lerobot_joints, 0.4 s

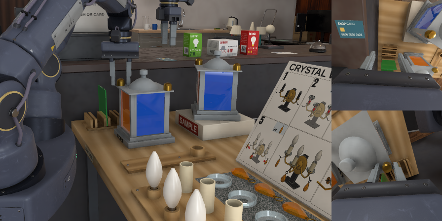R joints -59 64 15 58 -22 79 169, 295 290 175, 0 0 -100, -100 6 0, 35. L joints 50 30 48 55 -43 98 1, 469 507 282, 0 0 -100, 28 -96 0, 60. Torso joints 480. Base. Camera 289 -838 382, 13 96 -26, 99 -12 2
{"right_j1.pos": -58.8, "right_j2.pos": 63.9, "right_j3.pos": 15.2, "right_j4.pos": 58.4, "right_j5.pos": -21.6, "right_j6.pos": 78.7, "right_j7.pos": 169.2, "right_grip.pos": 32, "left_j1.pos": 49.9, "left_j2.pos": 30.1, "left_j3.pos": 48.0, "left_j4.pos": 54.7, "left_j5.pos": -42.5, "left_j6.pos": 98.3, "left_j7.pos": 1.5, "left_grip.pos": 55, "t1.pos": 479.9, "forward.pos": 0.0, "left.pos": 0.0, "turn_left.pos": 0.0}

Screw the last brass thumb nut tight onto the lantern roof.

{"right_j1.pos": -57.4, "right_j2.pos": 64.3, "right_j3.pos": 18.1, "right_j4.pos": 58.5, "right_j5.pos": -24.1, "right_j6.pos": 79.2, "right_j7.pos": 154.0, "right_grip.pos": 35, "left_j1.pos": 49.9, "left_j2.pos": 30.1, "left_j3.pos": 48.0, "left_j4.pos": 54.7, "left_j5.pos": -42.5, "left_j6.pos": 98.3, "left_j7.pos": 1.5, "left_grip.pos": 55, "t1.pos": 479.8, "forward.pos": 0.0, "left.pos": 0.2, "turn_left.pos": 0.0}
